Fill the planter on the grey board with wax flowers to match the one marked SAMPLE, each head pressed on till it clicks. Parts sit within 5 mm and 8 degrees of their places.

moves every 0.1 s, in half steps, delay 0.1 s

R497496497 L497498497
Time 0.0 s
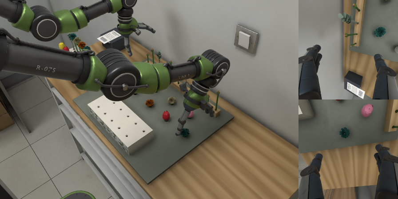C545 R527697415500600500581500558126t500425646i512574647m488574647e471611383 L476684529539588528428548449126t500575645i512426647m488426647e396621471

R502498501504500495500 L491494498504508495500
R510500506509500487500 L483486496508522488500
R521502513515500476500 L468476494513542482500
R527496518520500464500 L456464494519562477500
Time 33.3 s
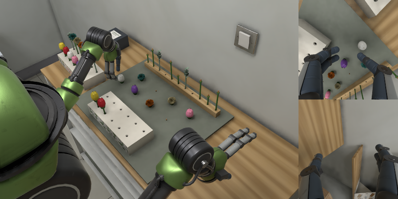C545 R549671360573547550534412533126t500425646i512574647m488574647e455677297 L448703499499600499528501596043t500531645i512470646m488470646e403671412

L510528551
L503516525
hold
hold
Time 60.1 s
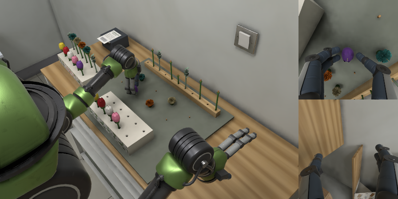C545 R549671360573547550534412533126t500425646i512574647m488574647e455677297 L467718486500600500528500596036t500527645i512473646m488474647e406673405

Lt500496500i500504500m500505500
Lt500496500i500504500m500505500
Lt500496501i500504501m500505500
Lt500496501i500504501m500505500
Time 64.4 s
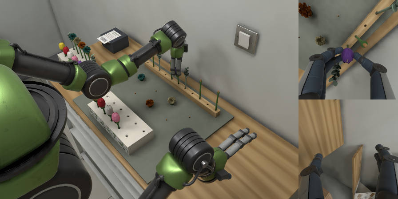C545 R549671360573547550534412533126t500425646i512574647m488574647e455677297 L517700492500600500528500596023t500520645i512480647m488481647e442649424

Li500509497
Lt500488496i500510497m500512496
Lt500486495i500511496
Li500512496m500513495
L496496499
L497478497
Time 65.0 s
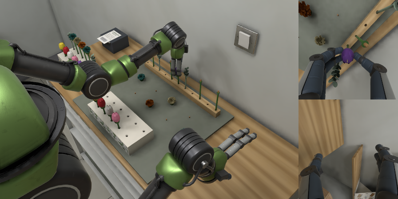C545 R549671360573547550534412533126t500425646i512574647m488574647e455677297 L517700492500600500528500596022t500520645i512480646m488481646e442649424

L496454496
L496428496t500488496i500510497m500511497
L484416476t500490497i500508498m500509497
L465418447
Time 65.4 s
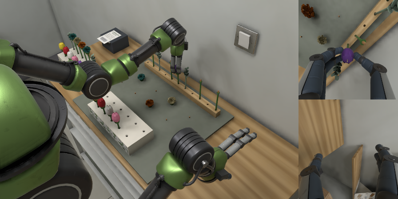C545 R549671360573547550534412533126t500425646i512574647m488574647e455677297 L517693491500600500528500596022t500520645i512480646m488481647e442649423

L443432418m500510497
L430450397t500488496i500510497m500511496
L422468387t500487495i500511496m500512496
L419482382t500485495i500512496m500513496
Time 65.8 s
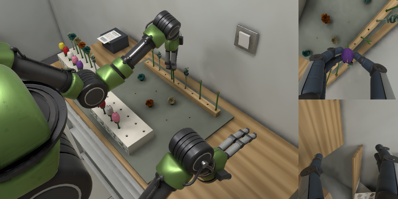C545 R549671360573547550534412533126t500425646i512574647m488574647e455677297 L509682479501600501528499596023t500520645i512480646m488481647e435658415

L418488380
L417490379t500486495
L418490380m500513495
L418492380
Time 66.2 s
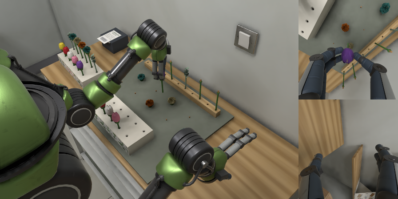C545 R549671360573547550534412533126t500425646i512574647m488574647e455677297 L496680460501600501528499596022t500520645i512480646m488481647e424668404

L418492380
L417492379
L417492379
L418492380
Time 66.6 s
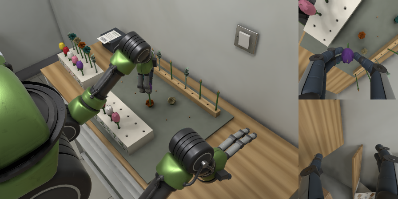C545 R549671360573547550534412533126t500425646i512574647m488574647e455677297 L483679441501600501528499596022t500520645i512480646m488481646e411673394

L419494382
L422498384
L430504400
L444510422
